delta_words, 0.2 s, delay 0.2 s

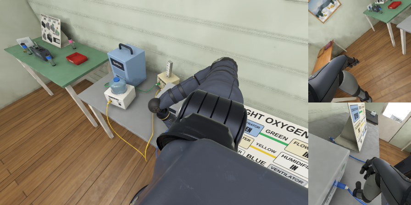R 131 637 355, 16 96 22, 80 0 -60, 13, tips 17 27 106, 18 67 107, 6 43 74, -10 40 66, -21 39 59. L -438 272 -60, 0 100 0, 85 0 -53, 96, tips 15 12 123, 21 -106 124, 4 -106 125, -13 -107 122, -28 -104 102. Base. Head -58 50. Camera 721, 0 77 64, 100 0 0

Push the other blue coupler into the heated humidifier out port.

R right 13 near 8 tipaway 1 tipleft 1 open 1t500500500i500500500m500500499r500500499l500501499 L right 0 B500500500 E501500
